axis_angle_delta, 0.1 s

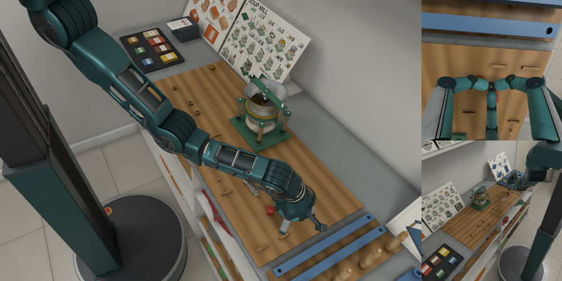R 495 -398 59, 0 0 -100, -95 33 0, 14, tips 0 -15 136, 12 7 137, -14 8 136. Base. Camera 147 -682 864, 24 61 -76, 93 -36 0

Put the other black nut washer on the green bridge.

position: 2.0 4.8 3.2; rotation: 0.00 0.01 1.00 7.6; gripper: 0.0; thumb: 0.0 0.3 -0.2; index: -0.6 -0.3 -0.4; middle: 0.5 -0.3 -0.3
base: 0.0 0.0 0.0
